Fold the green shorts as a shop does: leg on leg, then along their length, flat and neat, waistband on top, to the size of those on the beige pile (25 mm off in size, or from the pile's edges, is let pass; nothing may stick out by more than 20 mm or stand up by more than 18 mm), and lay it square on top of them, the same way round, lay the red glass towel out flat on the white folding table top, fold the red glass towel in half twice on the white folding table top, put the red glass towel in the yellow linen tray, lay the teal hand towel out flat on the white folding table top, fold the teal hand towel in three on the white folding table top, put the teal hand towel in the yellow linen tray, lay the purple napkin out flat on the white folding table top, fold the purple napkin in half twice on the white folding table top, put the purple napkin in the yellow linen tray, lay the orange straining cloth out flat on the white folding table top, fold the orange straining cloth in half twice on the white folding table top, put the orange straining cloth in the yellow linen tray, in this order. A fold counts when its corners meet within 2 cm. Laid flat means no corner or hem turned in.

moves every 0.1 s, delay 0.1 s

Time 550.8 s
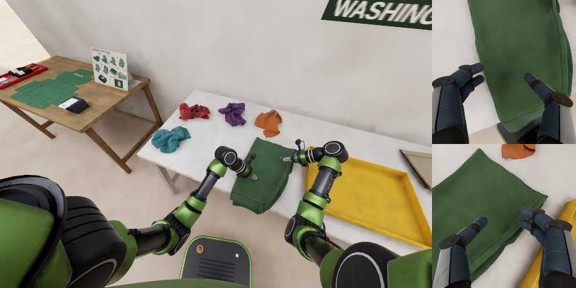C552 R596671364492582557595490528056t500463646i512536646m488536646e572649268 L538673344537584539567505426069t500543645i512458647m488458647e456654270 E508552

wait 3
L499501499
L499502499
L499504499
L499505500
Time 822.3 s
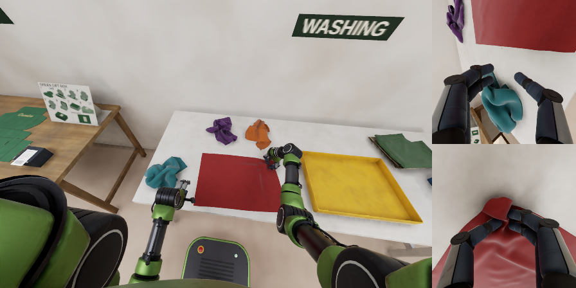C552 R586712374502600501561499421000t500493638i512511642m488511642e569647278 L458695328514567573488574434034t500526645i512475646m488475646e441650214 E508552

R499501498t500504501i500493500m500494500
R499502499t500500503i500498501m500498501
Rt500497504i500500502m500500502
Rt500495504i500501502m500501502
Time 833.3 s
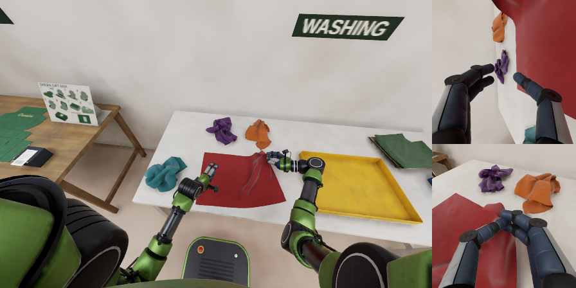C552 R575680372454545576586500552000t500500639i512502644m488501643e571652264 L498680349549531581484595473032t500525645i512476646m488476646e436655230 E508552

R496493498504495503500 L534492513507507494500t500499500
R496493498504495503500 L534492513507507494500t500495499i500503500m500503500
R497493498504496503500 L534493513507507494500t500499500i500501500m500500501
R497493498504496502500 L535493513507508494500m500501500
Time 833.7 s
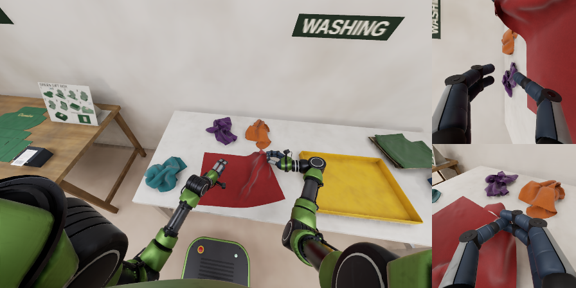C552 R574678370448540576583501556000t500500639i512502644m488501643e572652263 L511677353558520579489598483029t500523645i512477646m488477646e437657236 E508552

R497493498504496502500 L535493513507508494500
R497493498504495503500 L535493513507508494500
R497493498504495503500 L535494513507507494500
R497494498504496503500 L535494512508507494500m500499500
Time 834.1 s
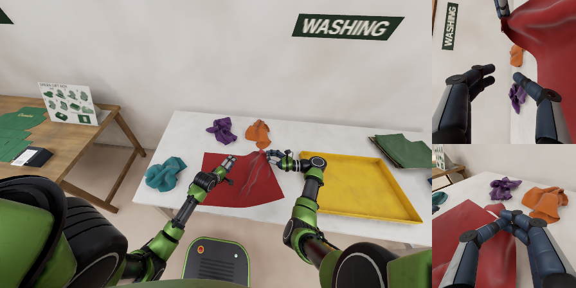C552 R573676369443535575580501560000t500500639i512502644m488501643e573652265 L524675357566509574495600492030t500524645i512477646m488477646e441658243 E508552

R497494498504496503500 L535495511507507494500m500500501
R497493498504496503500 L536496511507507494500
R498493498504496502500 L535496511507507494500
R498495498503496502500 L530496509506506495500m500500499
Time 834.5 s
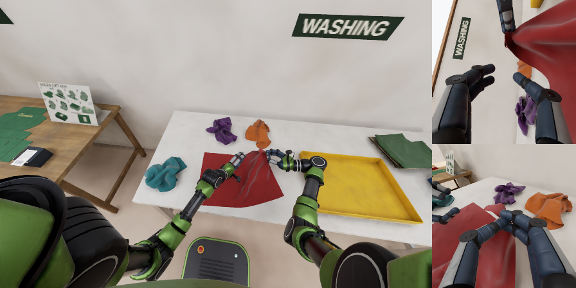C552 R572674369438529573577501564000t500500639i512502644m488501643e574651266 L537673362573498569502600501030t500524645i512477646m488477647e446658251 E508552

R498496499 L522497506504505497500m500500499
R498497499501498501500 L512498503502503498500
hold
hold
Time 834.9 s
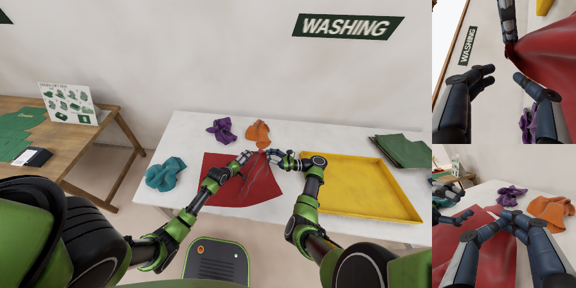C552 R572673368436526572575500567000t500500639i512502644m488501643e575650267 L544672364576492565506600505030t500524645i512477646m488477646e450658256 E508552

hold
hold
hold
hold
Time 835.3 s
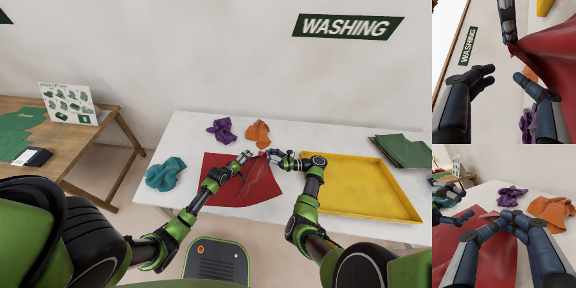C552 R572673369435526572574500567000t500500639i512502644m488501643e575650267 L544672364576491564507600505030t500524645i512477646m488477646e450658257 E508552

R499500499
hold
hold
hold
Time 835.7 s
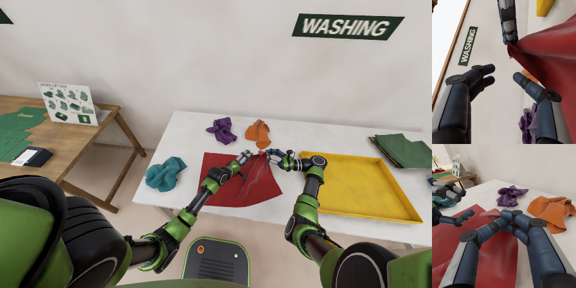C552 R572673368435526572574500567000t500500639i512502644m488501643e575650267 L544672364576491564507600505030t500524645i512477646m488477646e450658257 E508552

hold
hold
hold
R498497498501501500500 L498499503501502500500
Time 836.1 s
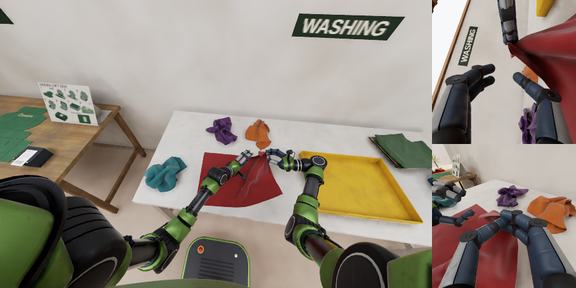C552 R572673368435526572574500567000t500500639i512502644m488501643e575650267 L544672364576491564507600505030t500524645i512477646m488477646e450658257 E508552

R498495496501502500500 L497499509501505499500
R498493493501503500500 L497499517501509498500
R498491492501503500500 L497499522501512498500
R498490491501504501500 L497499525502514497500
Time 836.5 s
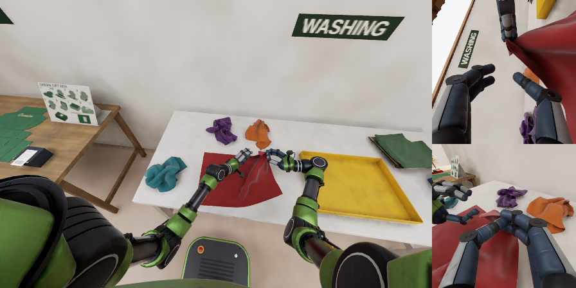C552 R571672367437526573576500565000t500500639i512502644m488501643e574651265 L544673368580490559508599506030t500524645i512477646m488477646e451658259 E508552

R498490490501504501500 L497498525502515497500
R498489490501504501500 L498498524502516497500
R498489490501504501500 L499498522502516497500
R497489490502503501500 L501498520502516498500
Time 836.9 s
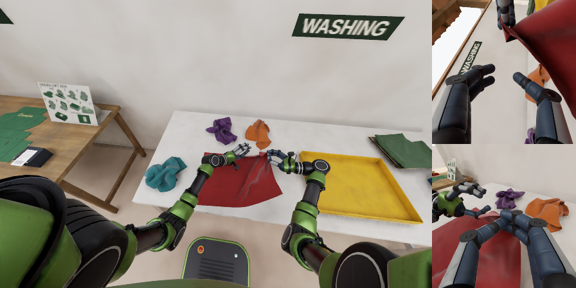C552 R571668364441524577579500561000t500500639i512502644m488501643e571653260 L544672376589486543513599506030t500524645i512477646m488477646e455655271 E508552

R497490490502503501500 L503498519501516499500
R498489491502502501500 L506498518500516500500
R498490491502502501500 L508499516500516500500
R498489491502502501500 L509499515500516499500
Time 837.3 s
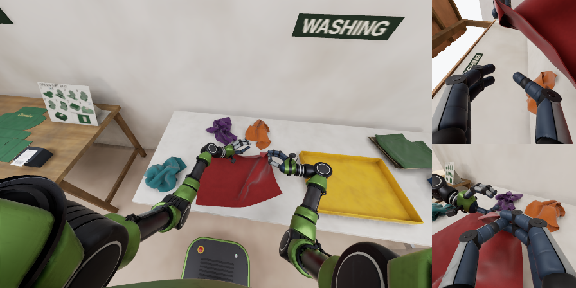C552 R571665361443522579581500559000t500500639i512502644m488501643e569655256 L546672382596484525516599504030t500524645i512477646m488477646e459650286 E508552

R498490491501502501500 L510499513500515499500
R498491492501502501500 L509498511500513500500
R498493494 L507498507500510500500
L504498503
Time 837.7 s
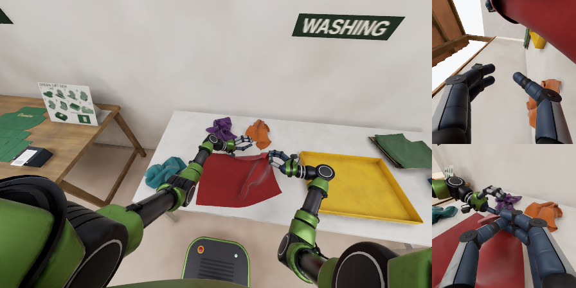C553 R570662359445521581583500556000t500500639i512502644m488501643e567656252 L549672387598483508517598502030t500524645i512477646m488477646e464641302 E508552

hold
hold
hold
hold
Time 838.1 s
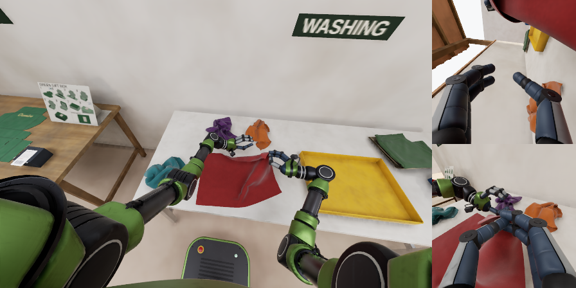C553 R570661358445520581583500556000t500500639i512502644m488501643e566656251 L550672387598483505517598501030t500524645i512477646m488477646e465637307 E508552

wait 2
R500499499500501500500
hold
L498499498
R499499499
hold
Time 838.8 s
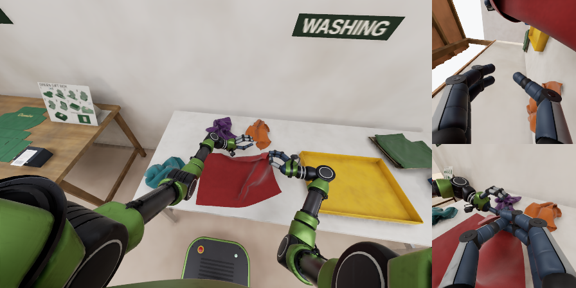C553 R570661358446520581583500556000t500500639i512502644m488501643e566656251 L550672387598483505517598501030t500524645i512477646m488477646e465637307 E508552

hold
R500500500499501499500 L496498497498498501500
R500501500498503498500 L491497494496495502500
R501503500496506497500 L485496490492492503500
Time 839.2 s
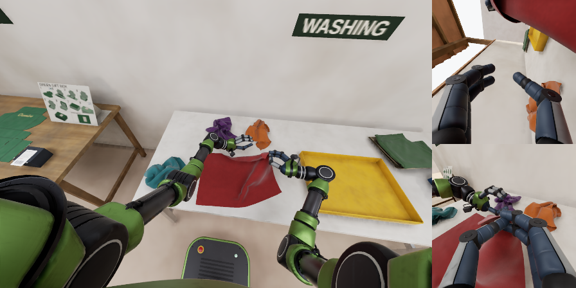C553 R570661358446521582583500555000t500500639i512502644m488501643e566656251 L549672387598484506516599500030t500524645i512477646m488477646e465637306 E508552

R501504500494508497500 L480495487489489504500
R502505501494509497500 L478494485488487504500
R503506502493509496500 L478495485488486505500
R504506503493509496500 L478496485487485505500
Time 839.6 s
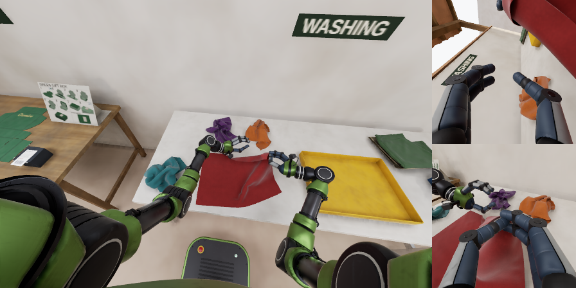C553 R571663359455529585588500547000t500500639i512502644m488501643e564657249 L543671383597491521512599489030t500524645i512477646m488477646e460646294 E508552

R504507503493509496500 L479497486487486504500
R504508503493509497500 L480498486486487503500i500501500m500501500
R503508503493510498500 L481498486485488501500i500500501m500499500
R504508503492510498500 L482499485485488500500t500495499i500503499m500503499
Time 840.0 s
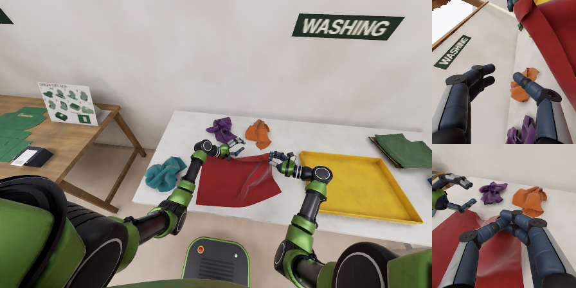C552 R573666360465538586593500537000t500500639i512502644m488501643e563657247 L535670379593501538510596475030t500524645i512477646m488477646e456652281 E508552

R504509504492510498500 L482500485484488500500t500498500i500502500m500502500
R505509504492510498500 L483500485484489499500t500494498i500505498m500505499
R504510505493510498500 L483500486484489499500t500500501i500501501m500501501
R505510506493510499500 L483501486484489499500t500496499i500503499m500502500
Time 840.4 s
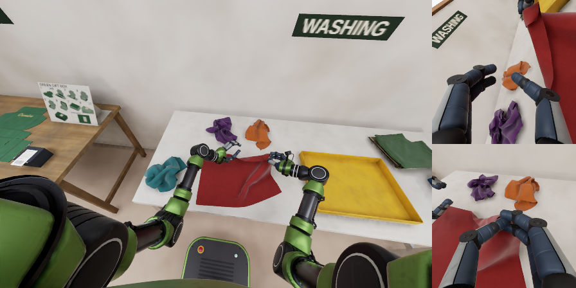C552 R575670362477547585597501526000t500500639i512502644m488501643e562657246 L529671375586509550515590458023t500520644i512480646m488480646e453655273 E508552

R505510506492510499500 L484501486484489499500t500501501i500500501m500500501
R505511506492510499500 L485502486484489499500t500496499i500503499m500503499
R504511506492510498500 L485502485484489499500t500501500i500499500m500499500
R505511506492510498500 L485502486484489500500t500501500i500500501m500500501
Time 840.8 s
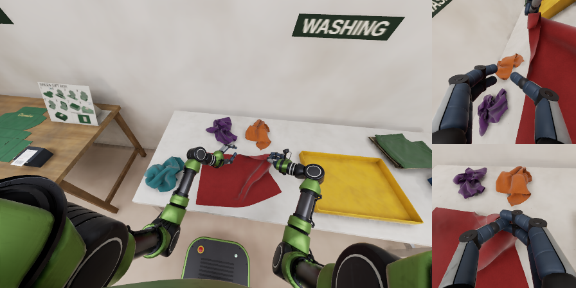C552 R578674365488555583599502514000t500500639i512502644m488501643e561657246 L524671370579519558522580444020t500519645i512481646m488481646e451657266 E508552

R505511506492510498500 L485502485484490500500t500502501i500499501m500499501
R505511506492510498500 L486502486484489499500t500497499i500503499m500503499
R505511506492510499500 L487503485484489499500t500499501i500502500m500502500
R505511506492511500500 L488503485484489498500t500496499i500505499m500505499
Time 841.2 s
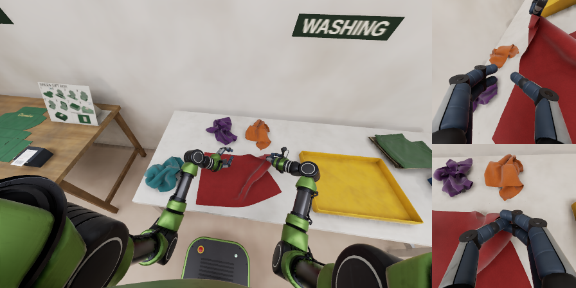C552 R580679367499563577600500501000t500500639i512502644m488501643e561657247 L518673366571531564531567433020t500519645i512482646m488481646e449658261 E508552

R506511506491512501500 L487504485484488498500t500500501i500501501m500501501
R506512506491513502500 L487504484485488497500t500495498i500504499m500505499
R506512506490513502500 L486504483485487497500t500500501i500500501m500500501
R506513506490513503500 L486505482486487497500t500497499i500503499m500503499
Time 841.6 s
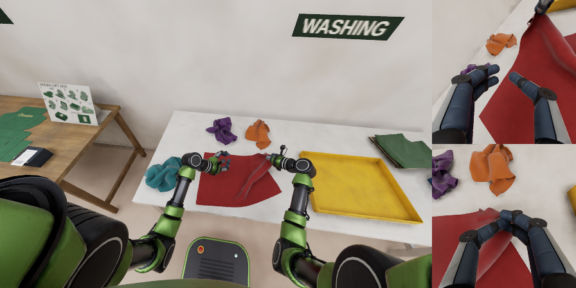C552 R582684369508571569599501487000t500500639i512502644m488501643e561657249 L514675361562542566543553427014t500516644i512485646m488485646e447658256 E508552

R507512506490514503500 L486505482486487497500t500501501i500500501m500500501
R507513506489514503500 L487506482486487496500
R507513506489514503500 L487506482486487496500t500502501i500499500m500499500
R506514507490514503500 L488506483486487496500t500497499i500503499m500503499
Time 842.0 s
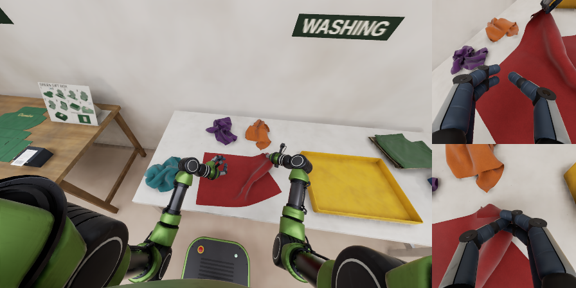C552 R585689371516580557595502470000t500500639i512502644m488501643e562656253 L509677355553551567556538427014t500516645i512485647m488485647e445658249 E508552

R506514507490513503500 L489506484486487496500t500501500i500501499m500501499
R506514506490513504500 L491506486486487497500t500496499i500504499m500504499
R506513506489514504500 L493506487486487497500t500499501i500501501m500501501
R506513506489514504500 L496506490487489497500t500495498i500503499m500504499
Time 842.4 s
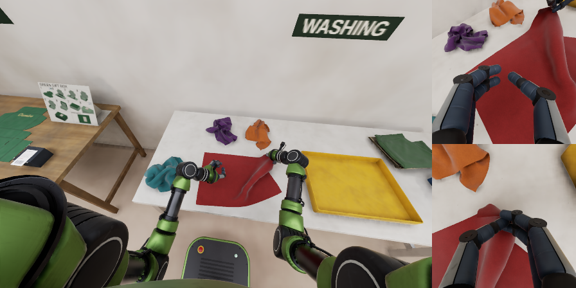C552 R588694374521588544589502455000t500500639i512502644m488501643e564655259 L505680349545561565569523431010t500515645i512487646m488487646e444658244 E508552

R506513506490514505500 L497506491489491497500t500500501i500499501m500499501
R506513505490514507500 L498506493492494498500m500499500
R506513505490514508500 L499505494495496499500
R506512505490514509500 L499504495497497499500
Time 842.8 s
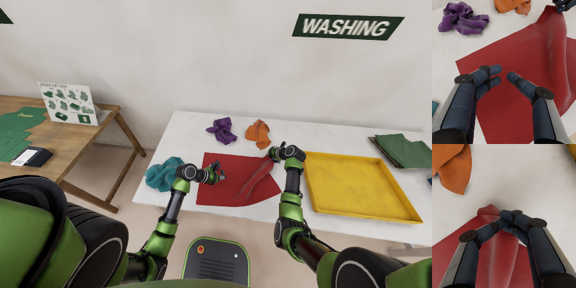C552 R590699375520594528580501440000t500500639i512502643m488501643e565652266 L504682346540568562577512437009t500514645i512487647m488488646e443658242 E508552

R506512505490514509500m500485492 L499504495497498499500
R505513504490514509500 L499504496497498499500
R505513503491514509500 L499505497
R504510503492512508500 L499504498498498500500
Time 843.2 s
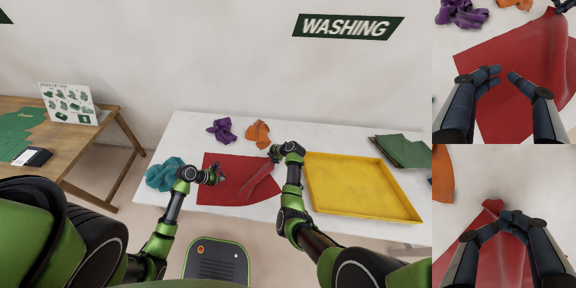C552 R592704377513598513569501427000t500500639i512501643m488501643e568649274 L504684345539570560578509439010t500514646i512487647m488487646e443658241 E508552

R502507502494509506500 L499503498
R501504501496505503500 L500501498499499500500
hold
R500500499500501500500
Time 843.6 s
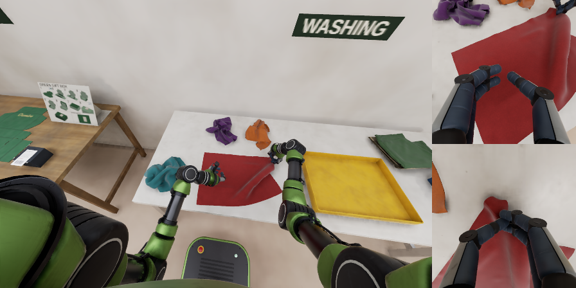C552 R592707378507600505561499421000t500500639i512501643m488501643e570646279 L503685345538571560579508440010t500514646i512487647m488487646e442658240 E508552

hold
hold
hold
hold
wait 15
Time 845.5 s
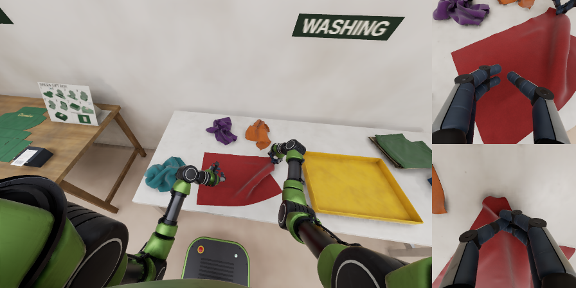C552 R592707378508600505560500420000t500500639i512501643m488501643e570646279 L504685345538571560579508440010t500514646i512487647m488487646e443658240 E508552

Rt500518489
hold
hold
Rm500484491
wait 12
R499496499 L504499503500502499500t500501500i500499500m500499500
R499493499500501500500 L509499507501505498500t500502500i500498500m500498500
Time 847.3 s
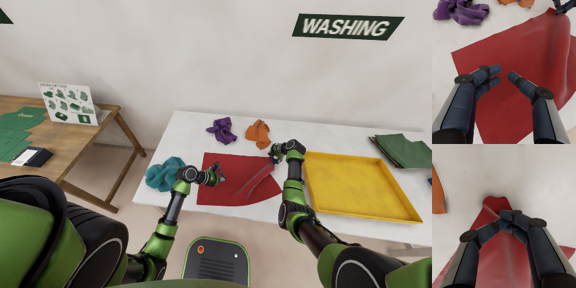C552 R592707378508600505560500420000t500500640i512501643m488501643e570646279 L504685345538571559579508440010t500514646i512487647m488487646e443658240 E508552

R499490499500502500500 L516500513502508496500
R499488498 L522500517502510495500t500503500i500497500m500497500
R499486498500503500500 L525500519503512495500
R498485498500503500500 L527499519503513495500t500503500i500497500m500497500
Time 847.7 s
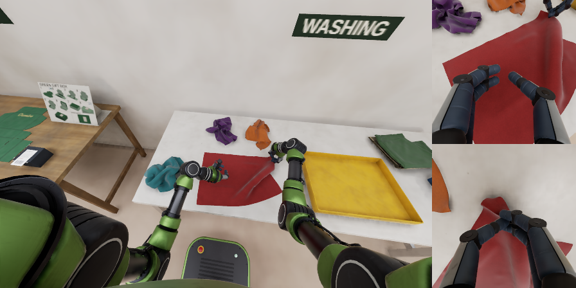C552 R592704377508600505559500419000t500500640i512501643m488501643e570646279 L510685349547568557574506432015t500516646i512485647m488485646e444658246 E508552

R498485498500503500500 L527500518503513495500
R498485498500503500500 L527499518502513494500t500503500i500497500m500497500
R499485498500503500500 L527500518502513494500
R499486498500503500500 L527500519503513494500t500503500i500496500m500496500
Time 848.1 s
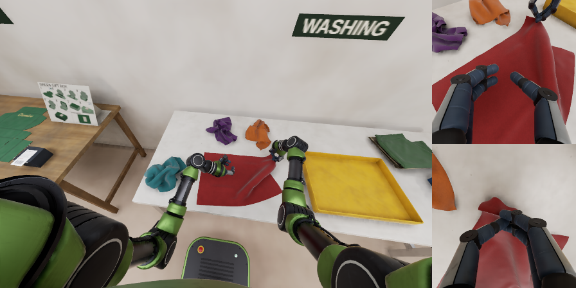C552 R592699377508600505556500417000t500500640i512501643m488501643e569647277 L520685356560563550562504422020t500519646i512482647m488482647e448658258 E508552

R499486498499503501500 L527500518503512495500
R498486498 L528500517502512495500t500503500i500497500m500497500
R499485498499503501500 L528500517502512495500m500498500
R499485498499503501500 L528501517501513494500t500503500i500497500m500497500
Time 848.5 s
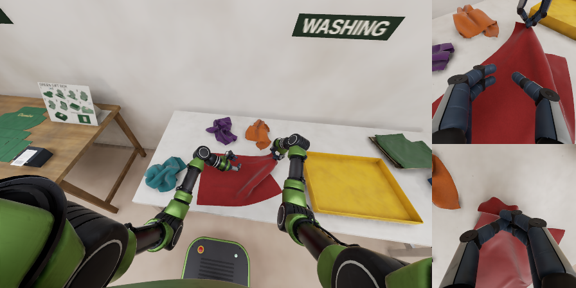C553 R591694376507600504553500415000t500500640i512501643m488501643e569647277 L530685362570557542550502413027t500522646i512479647m488479647e453656270 E508552

R499485498499503501500 L528501517501512494500
R498486498499503501500 L528502516501512494500t500503500i500497500m500497500
R498486498499503502500 L528502516502512494500
R498486498 L528503516502512494500t500503500i500497500m500497500
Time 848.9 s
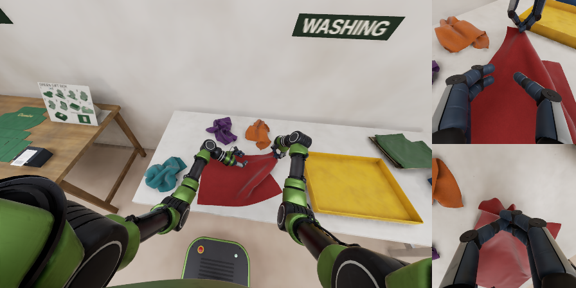C553 R591690376506600503550499413000t500500640i512501643m488501643e569647278 L540686368580551532537501407032t500525646i512476647m488476647e458651284 E508552

R498486498500503502500 L528504516501512494500
R498487498499503501500 L527504515501512495500t500503500i500497500m500497500
R498489498499503501500 L524502512501510496500
R499491499 L518501508501508497500
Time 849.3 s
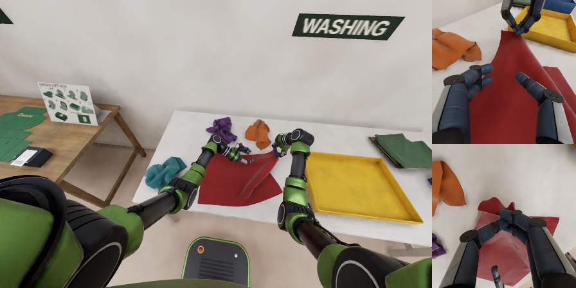C553 R590685375504600502547500412000t500500640i512501643m488501643e569646278 L551688374587544520522500403038t500528646i512473647m488473647e466641300 E508552

R499494499 L510500504
hold
hold
hold
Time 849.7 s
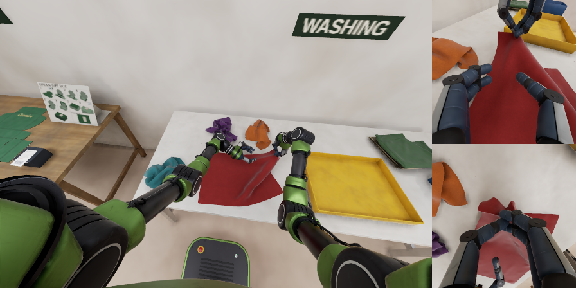C553 R590684375504600501546499411000t500500640i512501643m488501643e569646278 L554688375589542516517500401040t500529646i512472647m488472647e470633309 E508552

hold
hold
R498498498501497500500 L498499499500500499500
R497497496502494499500 L496500499500501499500
R495496493503489497500 L493501498500501498500
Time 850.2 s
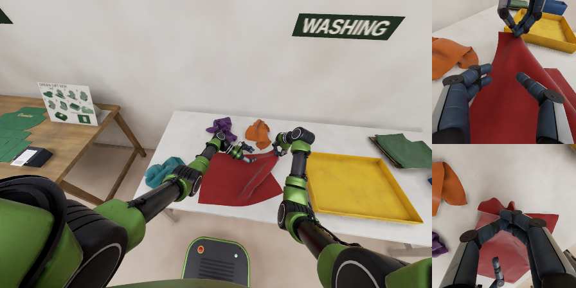C553 R590684375504600501547500412000t500500640i512501643m488501643e569646278 L555688376589542516517500401040t500529646i512472647m488472647e470633309 E508552

R494496492503486496500 L491502498500502498500
R493496491503483496500 L491503497500502498500
R493496491503482496500 L491502498501502498500
R494496490503482496500 L491502498501502498500
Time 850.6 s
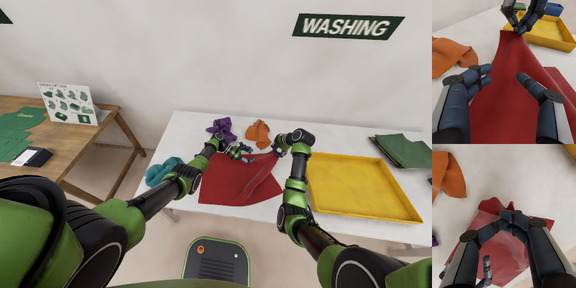C553 R589682373507600506560501420000t500500640i512501643m488501643e569648276 L552689376590540514515500401040t500529646i512472647m488472647e470632311 E508552

R494496490504482496500 L492501498500502498500
R494496490504483496500 L493501497500502498500
R493497489505483496500 L493501496500502498500
R493498489505483497500 L493501496
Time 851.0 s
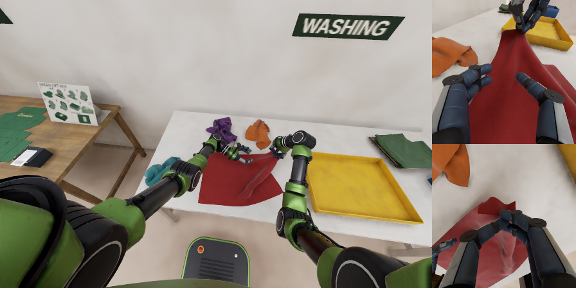C553 R587681370510599512576500435000t500500640i512501643m488501643e568649272 L550690375592538512513500401040t500529646i512472647m488472647e469630313 E508552

R493498489506483497500 L493501496500502499500
R493498488506483497500 L493500496500502499500
R493498488506483497500 L494500496500502499500
R493498488506483498500 L494500495501502499500
